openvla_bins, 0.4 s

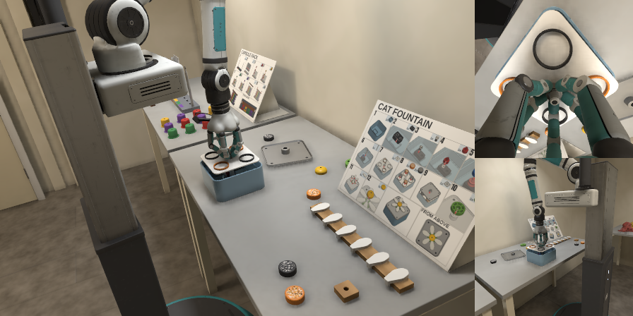R -31 -17 1285, 14 88 45, 97 -22 13, 19, tips 0 -17 145, 16 -5 145, 10 15 146, -11 14 146, -16 -6 146. Base. Camera 686, -14 -88 -45

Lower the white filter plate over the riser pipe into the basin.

129 135 132 128 128 128 7 128 128 128 128 128 128 128 128 128 128 128 128 128 128 128 128 128 128
